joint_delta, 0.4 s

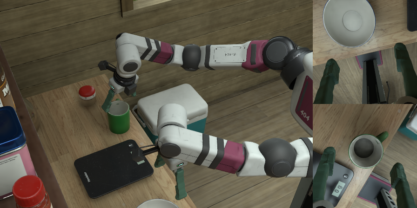R joints 42 56 70 -147 111 -118, 497 -473 1056, 8 -28 -96, -96 -27 0, 100. L joints 89 -8 27 -164 108 -149, 521 -82 1106, 0 0 -100, 0 -100 0, 100. Torso joints 824. Camera 848 470 1962, -34 -65 -68, -89 46 0

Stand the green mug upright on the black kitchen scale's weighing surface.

R473488470492446489500 L501500497500498500500
